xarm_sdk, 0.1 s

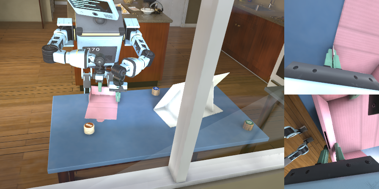R 495 -39 36, 6 -1 -100, 98 -21 7, 21. L 604 64 15, 0 0 -100, -21 -98 0, 1. Base. Camera 1890 -167 882, -81 25 -53, 24 97 8
right.set_servo_cartesian([494.6, -39.2, 36.4, 176.2, 0.0, 78.0])
right.set_gripper_position(161)
left.set_servo_cartesian([604.3, 63.6, 15.1, 179.9, -0.1, -11.9])
left.set_gripper_position(9)
base.move(0.0, 0.0, 0.0)

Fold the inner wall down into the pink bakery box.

right.set_servo_cartesian([493.1, -39.4, 31.7, 177.8, 0.0, 78.0])
right.set_gripper_position(138)
left.set_servo_cartesian([604.2, 63.4, 14.9, 179.8, -0.1, -12.0])
left.set_gripper_position(19)
base.move(0.1, 0.0, 0.0)
